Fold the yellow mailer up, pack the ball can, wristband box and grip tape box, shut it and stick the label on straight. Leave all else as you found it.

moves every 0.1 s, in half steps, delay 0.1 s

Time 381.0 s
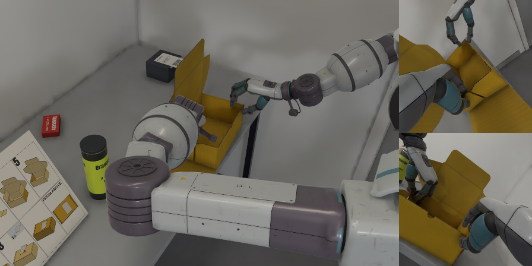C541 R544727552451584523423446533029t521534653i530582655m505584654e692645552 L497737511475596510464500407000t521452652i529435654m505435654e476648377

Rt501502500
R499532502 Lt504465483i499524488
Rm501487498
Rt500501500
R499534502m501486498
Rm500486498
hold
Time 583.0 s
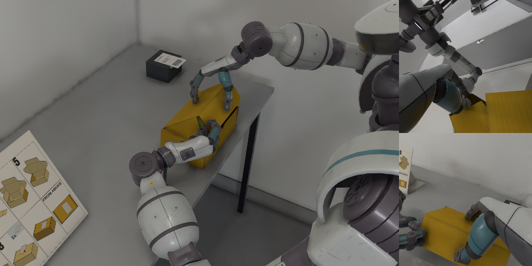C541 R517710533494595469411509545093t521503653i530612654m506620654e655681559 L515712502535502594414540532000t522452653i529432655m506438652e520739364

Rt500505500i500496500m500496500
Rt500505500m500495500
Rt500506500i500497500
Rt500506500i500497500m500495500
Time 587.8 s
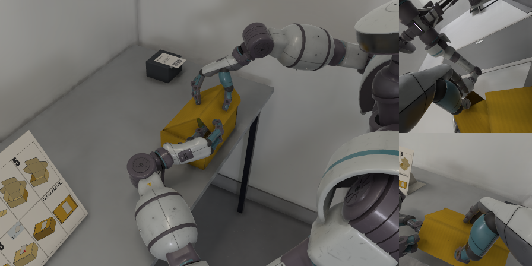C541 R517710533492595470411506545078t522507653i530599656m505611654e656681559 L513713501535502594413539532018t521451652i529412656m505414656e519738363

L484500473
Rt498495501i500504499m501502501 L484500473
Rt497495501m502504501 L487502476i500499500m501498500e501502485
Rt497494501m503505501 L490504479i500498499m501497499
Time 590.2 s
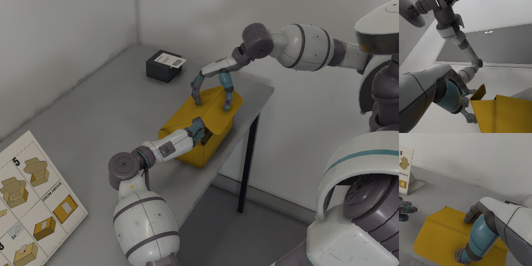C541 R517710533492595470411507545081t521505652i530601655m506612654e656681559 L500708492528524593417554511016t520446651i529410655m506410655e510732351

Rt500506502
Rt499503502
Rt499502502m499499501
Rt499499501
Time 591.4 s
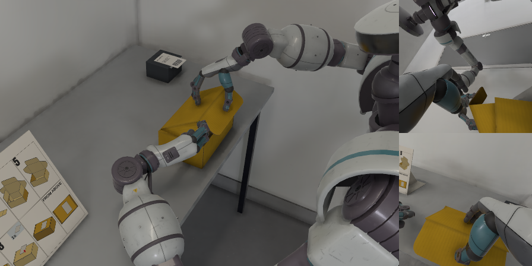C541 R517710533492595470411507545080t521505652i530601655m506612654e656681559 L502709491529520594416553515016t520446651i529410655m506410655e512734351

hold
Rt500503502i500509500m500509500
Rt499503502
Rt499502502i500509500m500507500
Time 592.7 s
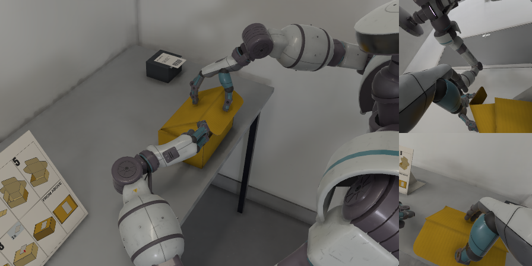C541 R517710533492595470411507545089t521506652i530611655m506620655e656681559 L502709491529520594416553515016t520446651i529410655m506410655e512734351

Rt500501501
Rt500502502 L495498502
Rt501503502 L484492503496500499500
L477488504489498496500
Rt501503501 L472490511479494492500
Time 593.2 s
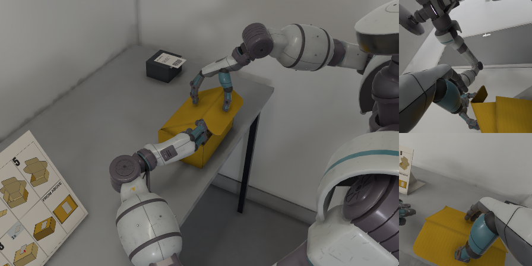C541 R517710533492595470411507545089t521506654i530611655m506620655e656681559 L500708492529522593417554514016t520446651i529410655m506410655e511733352

Rt501502500 L469494516470490489500
Rt500499499 L465494519467488486500
Rt500498498 L464494523465488485500
Rt501500498 L463494527465488485500
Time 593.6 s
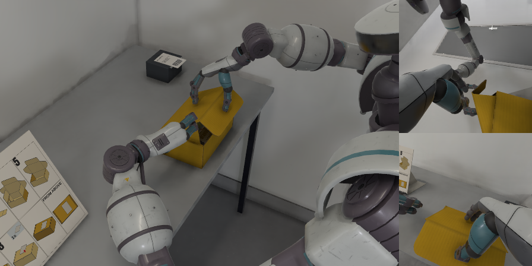C541 R517710533492595470411507545089t521506654i530611655m506620655e656681559 L493707495526539588421562495016t520446651i529410655m506410655e503727351

Rt501502499 L461494526466488488500
L461496526468488488500e462464518
Rt501501500 L462496529471488487500
Rt500500501 L463498531471488487500
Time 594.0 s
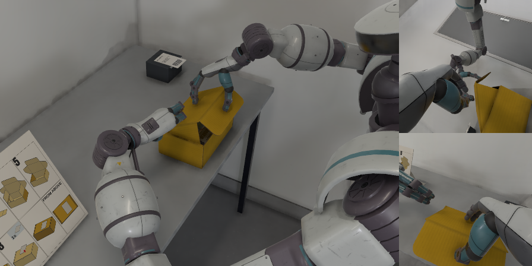C541 R517710533492595470411507545090t522505652i530611655m506620655e656681559 L485707501523558578429565473016t520446651i529410655m506410655e494718354

Rt500502502 L464498534472490490500
Rt500504502 L465502536472490490500
L468506542470490489500
Rt501504501 L470510547470490489500
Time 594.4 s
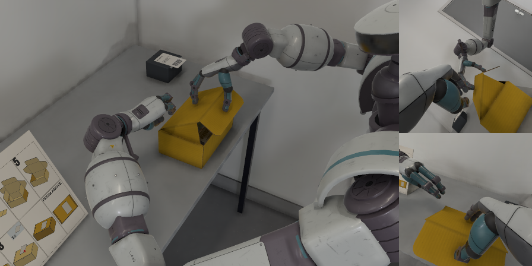C541 R517710533492595470411507545089t522506654i530611655m506620655e656681559 L477708508524571566437563454016t520446651i529410655m506410655e486710361

Rt501503500 L473514552472488490500
Rt501501499 L476520553472488488500
Rt500498498 L481522553472490490500
Rt500500499 L490522550472490490500
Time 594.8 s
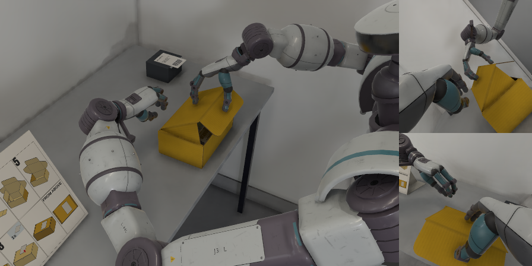C541 R517710533492595470411507545089t522506654i530611655m506620655e656681559 L472712518527582551447557437016t520446651i529410655m506410655e481701372

Rt500501499 L497524548474490490500
L506528543476490491500
Rt499500500 L513530541479492492500
Rt500500501 L518536543483492494500
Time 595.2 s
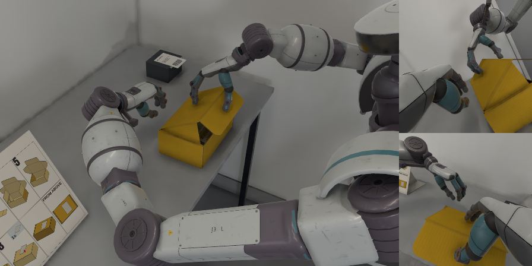C541 R517710533492595470411507545090t522505652i530611655m506620655e656682559 L472718527531588536456547423016t520446651i529410655m506410655e479694385

Rt500501501 L520540545483494494500
Rt500503502 L518542545483494494500
Rt500504502 L515538540485494495500
Rt500504501 L512536530485494495500
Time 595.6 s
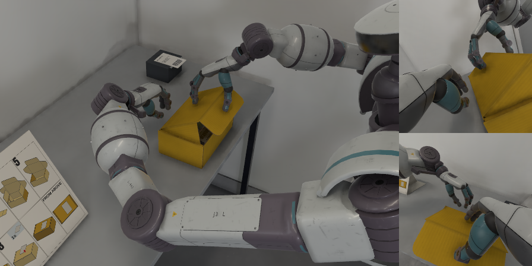C541 R517710533492595470411507545090t522505654i530611655m506620655e656681559 L476726536534590526462539416016t520446651i529410655m506410655e481691396

Rt500504500 L510528521486494497500
Rt499500499 L509522512
Rt499498498 L509518505
Rt499500498 L510514502
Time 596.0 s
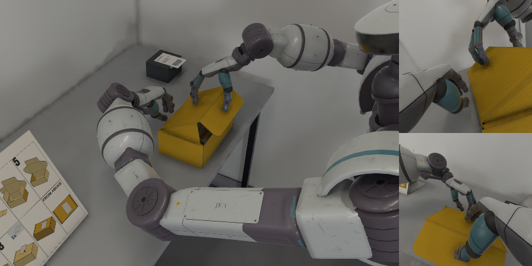C541 R517710533492595470411507545089t522506654i530611655m506620655e656681559 L478732540536591520465533412016t520446651i529410655m506410655e483690402

Rt499502499 L513510498
L514508497
Rt499501500 L512506496
Rt499501501
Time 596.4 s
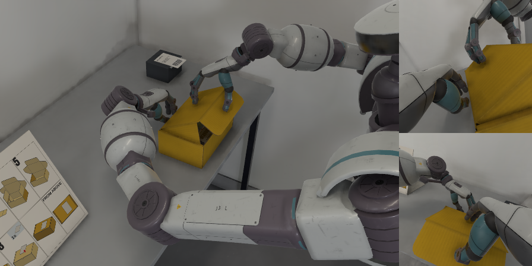C541 R517710533492595470411507545090t522505652i530611655m506620655e656681559 L481734540535591520465533412016t520446651i529410655m506410655e484692401

Rt499503502 Li501500500
Rt499505502
L502500501i502500500
hold
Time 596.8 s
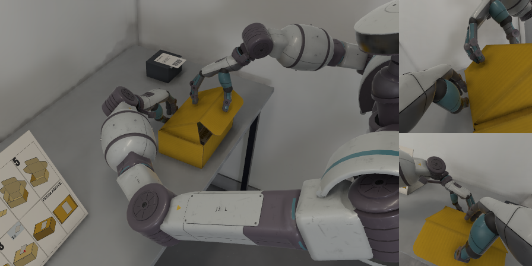C541 R517710533492595470411507545089t522506654i530611655m506620655e656681559 L481734539535591520465533412016t520446651i530410655m506410655e484692401

Rt500503500
Rt499499499
Rt499498498 L503500499i499500500
R497502503t500500498
R494502504501500503500t500502499 Li498500500
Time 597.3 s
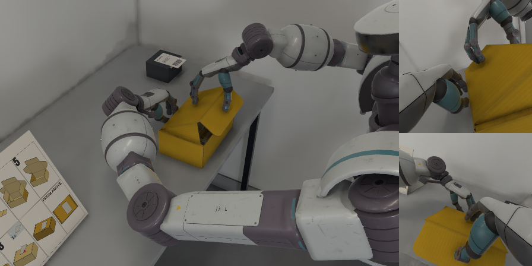C541 R517710533492595470411507545090t521505653i530611655m506620655e656681559 L482734539535591520465533412016t520446651i530410655m506410655e484692401

R492500504502500505500
R492500504t500502501 Li500500501
R492502504501500503500t500504501 Li501500501
R492504504501500503500t500507502 Li503500501
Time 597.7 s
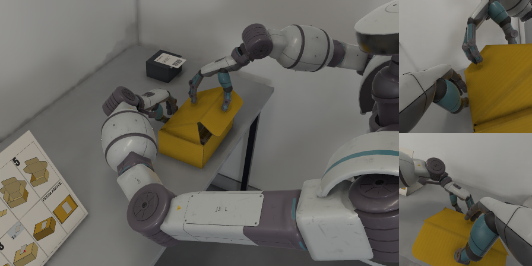C541 R516710533490595471411505545091t522504652i530611655m506620655e656682559 L482734539535591520465533412016t520446651i528410655m506410655e484693401

R492504504503500503500t500510502 Li504500500
R492502504502500505500t501513502 Li503500499
R492500504 Li502499498
R492500504502500505500t500509500 Li500499498
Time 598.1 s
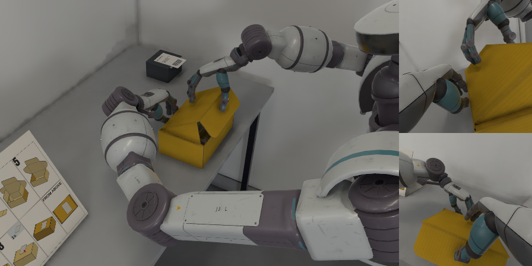C541 R514711534488595472411502545090t521505654i530611655m506620655e656683558 L481734539535591520465533412016t520446651i531410655m506410655e484692401

R490502503t500504499 Li499499498
R490504503503500503500t499499498 Li498500500
R490504505t499501498 Li497501502
R492502505501500504500t500504499 Li498505502
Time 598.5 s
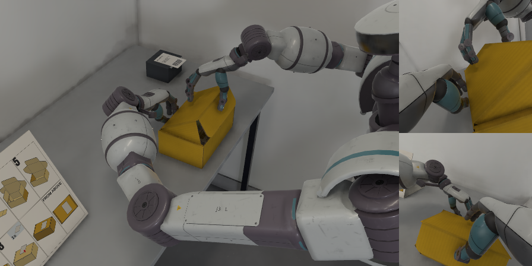C541 R513710535487595473411500545091t522504653i530611655m506620655e655684558 L482734539535591520465533412016t520446651i530409653m506410655e484693401

Li499506502
R497502501t500507501 Li502505501
Rt499508501 Li504503500
Rt499511502 Li506501499
